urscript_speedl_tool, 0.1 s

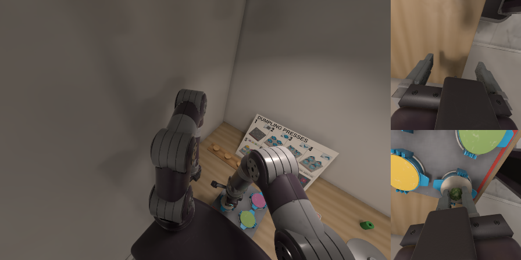R 167 815 231, 0 100 0, -21 0 -98, 27. L -20 796 331, 0 100 0, -67 0 -74, 94. Base. Camera 885, 0 76 65, 100 0 0

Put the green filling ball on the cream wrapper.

speedl(in_tool([0.000, 0.000, 0.000, 0.00, 0.00, 0.00]), a=5) # right
rq_move(142) # right
speedl(in_tool([0.000, 0.000, 0.000, 0.00, 0.00, 0.00]), a=5) # left
rq_move(0) # left
set_base([0.000, 0.000, 0.00])
